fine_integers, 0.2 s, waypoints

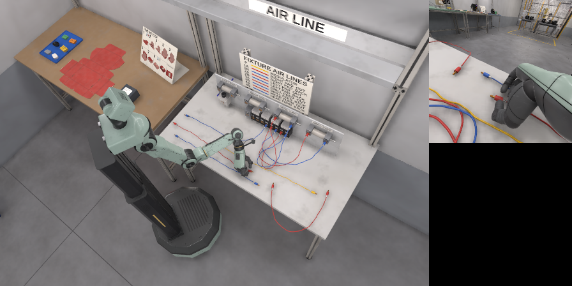R 563 -165 10, 29 -33 -90, -75 -66 0, 12, tips 22 35 129, 23 78 130, 8 53 90, -13 49 79. Base. Camera 254 -1001 1925, 9 51 -86, 90 -41 -15
56277,-16491,1001,26348,-11837,6087,1197,2205,3457,12871,2319,7845,13039,823,5282,8962,-1341,4858,7935,0,0,0

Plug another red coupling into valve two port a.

56278,-16491,318,26355,-11831,6084,1174,2152,3374,12861,2250,7889,13001,821,5234,8895,-1339,4859,7945,1,0,1
